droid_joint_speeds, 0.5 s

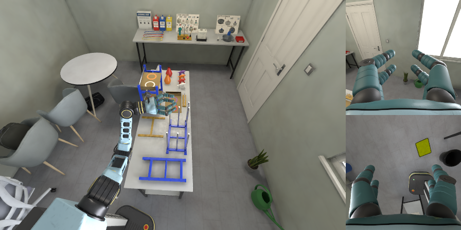R joints 87 119 -113 115 -110 62 2, 251 -560 276, 8 -15 -99, -100 0 -8, 112, tips 19 -66 131, 19 66 131, -19 66 131, -19 -66 131. L joints -26 40 112 118 76 -74 76, 176 683 733, 83 56 0, 56 -83 -1, 34, tips 19 25 132, 19 -25 132, -19 -25 131, -19 25 131. Torso joints 937. Base. Camera 354 239 1262, -22 56 -80, 92 38 1

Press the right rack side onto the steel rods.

[0.00, 0.00, 0.00, 0.01, 0.00, 0.00, 0.00, 0.00, 0.000, 0.000, 0.000, 0.000, 0.000, 0.000, 0.000, 0.000, 0.000, 0.000, 0.000, 0.000, 0.00, 0.00, 0.00, -0.01, 0.00, 0.00, 0.00, 0.70, 0.000, 0.000, 0.000, 0.000, 0.000, 0.000, 0.000, 0.000, 0.000, 0.000, 0.000, 0.000, 0.000, 0.298, 0.030, 0.402]
